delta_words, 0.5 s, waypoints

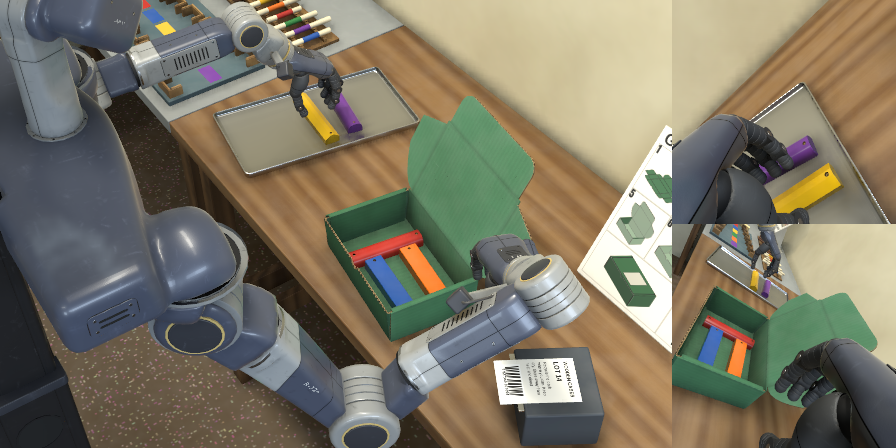R 179 1075 945, -5 97 25, -19 -26 95, 39, tips 15 20 124, 21 74 125, 4 74 126, -13 75 122, -27 77 110. L -73 1185 1507, 3 100 1, -90 3 -43, 38, tips 15 -20 124, 21 -73 125, 4 -74 125, -13 -74 121, -27 -75 109. Base. Camera 1259, -2 70 71, 100 3 0

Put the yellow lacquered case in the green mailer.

R right 0 tipaway 0 close 1t500500500i500500500m500500500 L left 5 down 10 away 39 ccw 1 close 1t500500500i500500500m500500500r500500500l500500500 B500500500
